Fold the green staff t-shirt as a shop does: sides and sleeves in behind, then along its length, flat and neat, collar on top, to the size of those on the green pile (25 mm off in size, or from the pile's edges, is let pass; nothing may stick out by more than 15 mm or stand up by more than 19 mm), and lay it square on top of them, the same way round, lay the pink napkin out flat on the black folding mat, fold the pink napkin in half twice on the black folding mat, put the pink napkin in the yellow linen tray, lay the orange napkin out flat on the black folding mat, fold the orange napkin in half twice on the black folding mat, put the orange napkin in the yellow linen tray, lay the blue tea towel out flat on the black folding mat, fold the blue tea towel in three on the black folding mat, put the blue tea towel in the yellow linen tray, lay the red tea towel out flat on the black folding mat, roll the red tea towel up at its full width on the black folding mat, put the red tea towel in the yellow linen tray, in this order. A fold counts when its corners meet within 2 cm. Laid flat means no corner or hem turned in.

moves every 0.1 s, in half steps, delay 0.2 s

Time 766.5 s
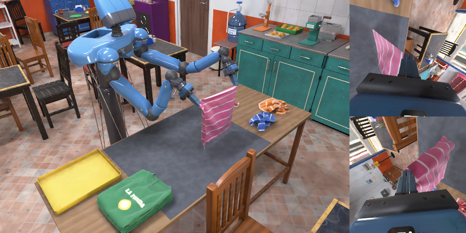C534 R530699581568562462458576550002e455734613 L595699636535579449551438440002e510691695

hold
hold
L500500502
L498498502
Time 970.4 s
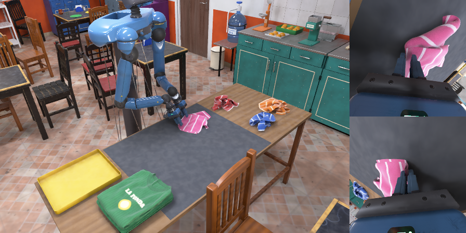C534 R502786650544588483418547533009e396732652 L512786678543588481582453467022e459736764

R508494498 L508494498
R506496500 L504496496
R500498500 L498498498
R494498502 L494498502
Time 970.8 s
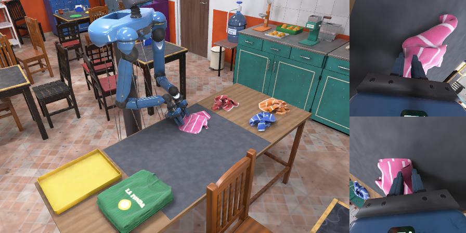C534 R504785649544588483418547533024e398733652 L514785678543588481582453467022e459736763

R488498504 L490498504
R486498506 L486498506
R484498508 L484498508
R484496506 L484498508
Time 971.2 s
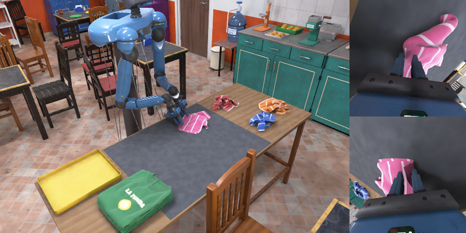C534 R502785650544588483418547533024e397733652 L513785678543588481582453467022e459736764

R484494506 L484496506
R484490506 L484492504
R488486506 L488488504
R490484504500500500506 L492482506500500502507
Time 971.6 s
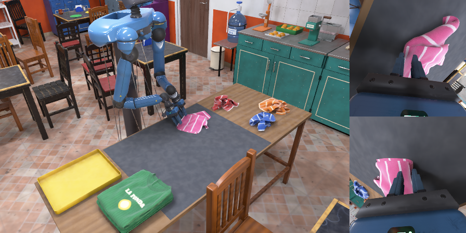C534 R498783652544588483418547533024e394731651 L509784679543588481582453467022e459735766

R496474500502500506500 L502470506504500508500
R504462496506500514513 L514460506506498512515
R516448490508500518500 L528448506508498516500
R526444486506500518520 L538442507508500516507
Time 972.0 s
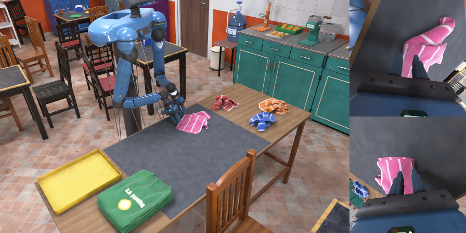C534 R497778652541590484417544533024e393731650 L508779681539590482584457466035e459735767

R530452484506502518500 L544450509508500516500
R534466483506502516500 L548466509510500516500
R542482483506500514500 L554482507508500514500
R552494483504500512500 L560498503506500510500
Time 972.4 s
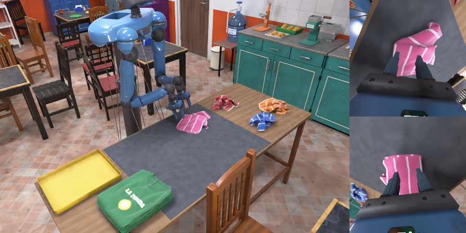C534 R502768649529595489412531536044e407735654 L517768682528595488588469464044e462736757

R568502481504500510500 L568506499504500510500
R580504479504500510506 L574506495504500510506
R588504479504500510500 L580506491504498508500
R590504481504500510500 L580508489504498508500
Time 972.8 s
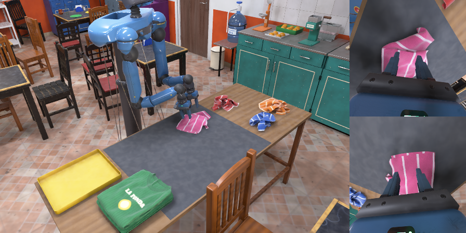C534 R515767645520598492409522537044e425736654 L531767683519598491591479463044e469736747

R582506483504500510500 L570508491504500510500
R568506489504500510500 L558506493504500510500
R548504493504500508500 L542502497504500508500
R530500494502500508500 L526500498504500508500
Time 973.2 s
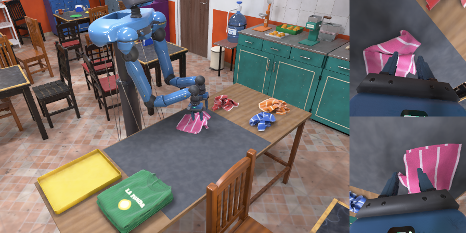C534 R534768640512599496408512537050e448733652 L547769680511599495592488463050e482732737

R514500498 L512500500
hold
L498500500500500500500
R498498500
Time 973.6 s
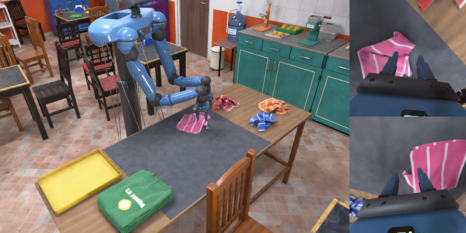C534 R540769640506600497407507537050e459729650 L553770680506600497592493463050e489729732

R500498500502500500500
hold
R500500498500506500500 L500500500500492500500
R496500494500516498500 L498498498500480500500
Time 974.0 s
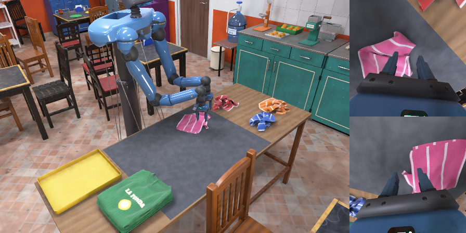C534 R540769640507600498408507537050e459729650 L552770680506600497592493463050e489729732

R490498490502522498500 L496498494498472500496
R486498484502524498500 L494498490498468500500
R482498478500526498500 L490498486498468502500
R476500472500526500500 L490496482498470502506
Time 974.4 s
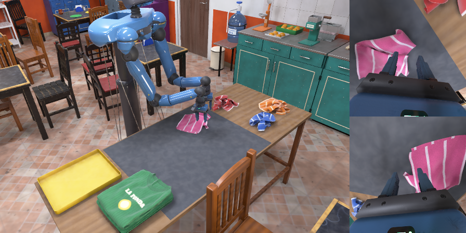C534 R539769638507600498413508549050e458729650 L552770679507600497597493478050e489729732

R473500468502524500500 L488496478498470500500
R475500466502524498500 L486496476498468500500
R473500464502524498500 L486494476496468500500
R471500462502524500500 L486494476496468500500
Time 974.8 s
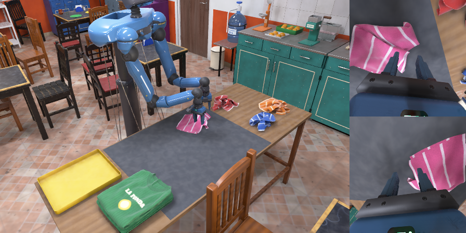C534 R534769631508600497424508565050e454731649 L550769675507600498600493502046e489729730

R471500462502526500503 L484496474498470502500
R471500464500526498500 L486498474498470502500
R473498466500526498500 L486500472498468502500
R473500468502528500496 L482500470498470502500
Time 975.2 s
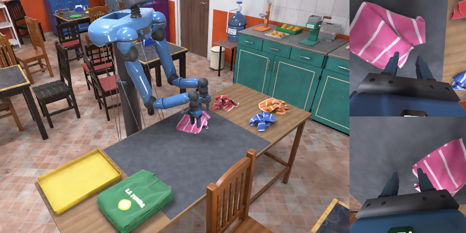C534 R527769623508600497438507578050e449732647 L546768669507600497596494526046e489728728

R473502468502528500500 L483500468498472502500
R475504466502528500500 L481502464498472504500
R475504464502530500500 L481504462498472504500
R473504464502530500506 L481506458500472502500
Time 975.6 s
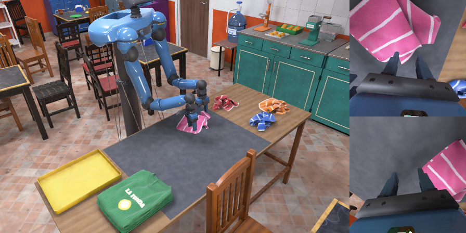C534 R521769616508600497456507590053e445733646 L543769662506600497588496548046e489727724

R473502466502530500500 L481508456500472502500
R473502468502530500500 L479510456498472504500
R474504472502530500500 L479510458498472504500
R476506476502530502500 L481508460498470502500
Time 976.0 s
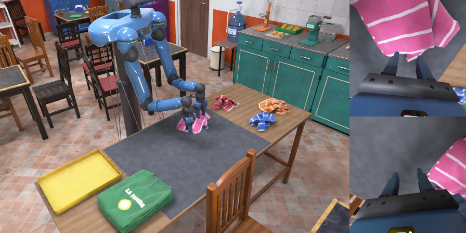C534 R515770608508600497478505597048e442734645 L538770653504600498575498566046e489725719

R478506478502528502500 L481512460498472502500
R476504480502526504500 L481518460498474504500
R476504482504526506500 L481524458498476504500
R478506482504526506500 L479530458498478504500
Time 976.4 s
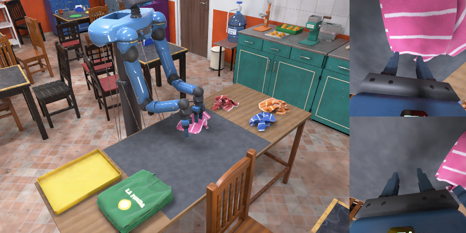C534 R510771602506600497500503600048e441734644 L534773644502600498559501581046e490722713

R482504484502524504500 L481534464498476504500
R488502490502524504500 L488532474498476504500
R492502496502520504500 L494530484498482502500
L496528492
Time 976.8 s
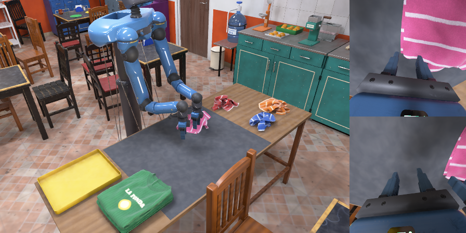C534 R505772599502600499520501598048e440734643 L529780635499600497543503590046e490718707

L498530500
L498528502500500500500
L498522500
L500516500
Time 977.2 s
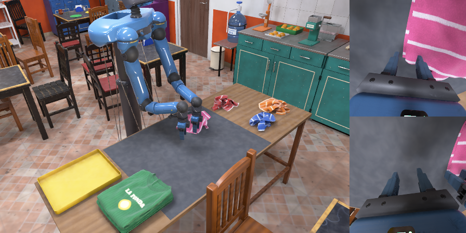C534 R505772598500600499526500597048e441734642 L529787634499600497538503593046e491716705

L500508500
L500502500
hold
L500500502500500500494
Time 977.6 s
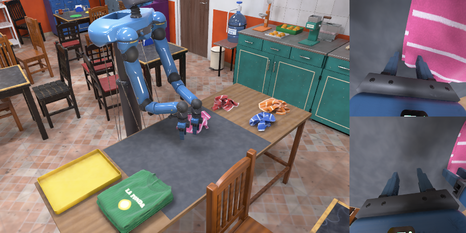C534 R505772598500600499526500597048e441734642 L529790634499600497537503593046e491716704

hold
hold
hold
L500498500500500500494
L500498502
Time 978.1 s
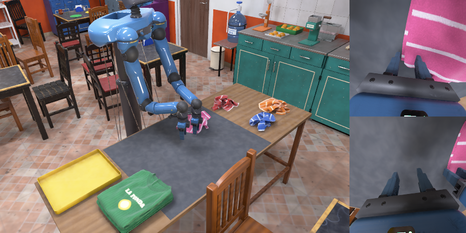C534 R505772598500600499526500597048e441734642 L529790634499600497537503593040e491716704

L502500504500500500494
L502502508
L502500508500500500494
L504500506
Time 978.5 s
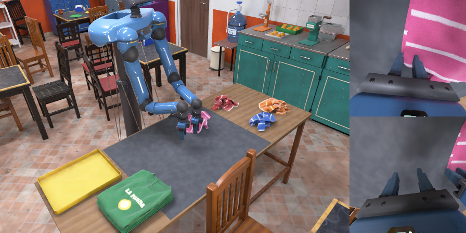C534 R505772598500600499526500597048e441734642 L529790634499600497537503593028e491716705

L504500506
hold
L500500502
hold
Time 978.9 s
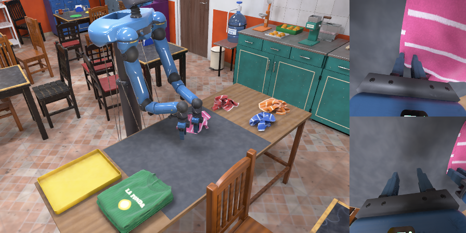C534 R505772598500600499526500597048e441734642 L530790636499600497537503593022e491717706

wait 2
L502500502500500500492
L502500506500500500490
L502500508500500500490
L502500506
L502500506500500500493
L502500506500500500494
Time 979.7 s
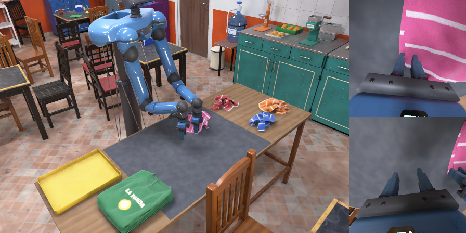C534 R505772598500600499526500597048e441734642 L530790637499600497537503593014e491717707

L502502504
L500502500500500500495
L500500500
hold
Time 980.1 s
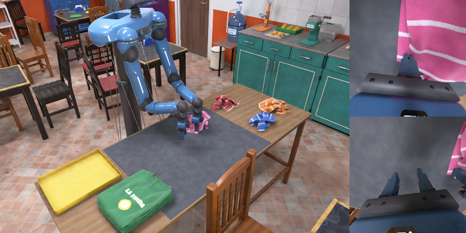C534 R505772598500600499526500597048e441734642 L530790638499600497537503593003e491718708

hold
hold
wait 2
L500484506502494496500
L502464514504488490500
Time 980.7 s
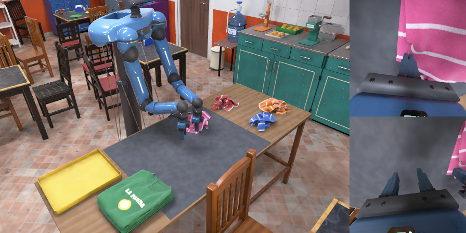C534 R505772598500600499526500597048e441734642 L531790638499600497537503593002e491718708

L502450524506486490500
L503442532506486490500
L503444538502480490500
L505452544500472490500
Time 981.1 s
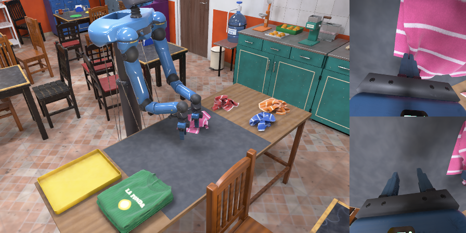C534 R505772598500600499526500597048e441734642 L531782642505600500529499596002e488721711

L507456554500468490500
L507458562498468492500
L505464566498468492500
L503470568498468490500
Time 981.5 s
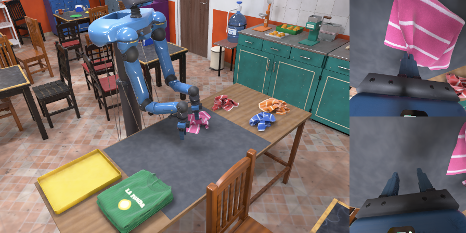C534 R505772598500600499526500597048e441734642 L532771652513599501509498600002e485726718

L503474568496466492500
L505478566494466494500
L505482566492466494500
L503484564492466492500
